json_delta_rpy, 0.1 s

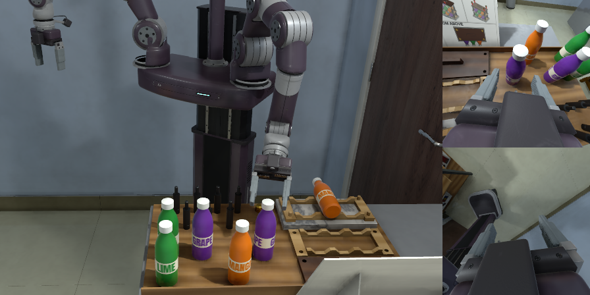R 213 -512 317, 0 0 -100, 0 -100 0, 94. L 383 394 142, 79 23 -57, 28 -96 0, 71. Base. Camera 1273 692 752, -80 -40 -44, -46 89 4

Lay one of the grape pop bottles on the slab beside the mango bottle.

{"right": {"position": {"x": 0.6, "y": 0.3, "z": 0.0}}, "left": {"position": {"x": 10.0, "y": 3.0, "z": -12.2}}}
